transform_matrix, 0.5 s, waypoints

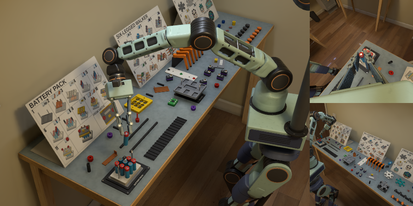R 540 325 198, -35 60 -72, 84 54 5, 17. Base. Camera 150 1352 1173, 21 -76 -61, -96 -26 1
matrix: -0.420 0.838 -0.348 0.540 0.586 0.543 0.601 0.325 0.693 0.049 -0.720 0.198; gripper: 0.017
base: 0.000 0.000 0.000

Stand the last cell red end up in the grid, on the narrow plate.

matrix: -0.310 0.872 -0.379 0.552 0.538 0.490 0.686 0.334 0.784 0.009 -0.621 0.137; gripper: 0.000
